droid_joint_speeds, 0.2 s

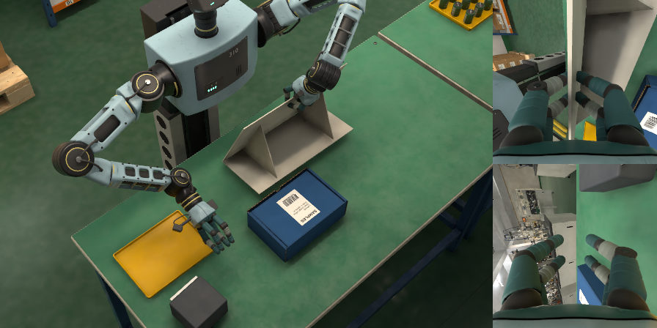R joints 69 84 -118 136 -30 -56 -69, 451 -288 936, 92 0 -40, -40 0 -92, 30, tips 19 -23 131, 19 23 131, -19 23 131, -19 -23 131. L joints -42 138 45 127 -38 79 57, 259 160 1058, -51 0 -86, 86 0 -51, 0, tips 18 7 130, 19 -6 130, -19 -6 131, -19 6 131. Torso joints 734. Base. Camera 1193 -817 2500, -46 39 -80, 65 76 -1

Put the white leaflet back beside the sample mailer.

[0.00, 0.00, 0.00, 0.00, 0.00, 0.00, 0.00, 0.73, 0.000, 0.000, 0.000, 0.000, 0.000, 0.000, 0.000, 0.000, 0.000, 0.000, 0.000, 0.000, -0.05, 0.03, -0.04, 0.00, -0.05, -0.07, -0.01, 1.00, 0.000, 0.000, 0.000, 0.000, 0.000, 0.000, 0.000, 0.000, 0.000, 0.000, 0.000, 0.000, 0.000, 0.000, 0.000, 0.00]
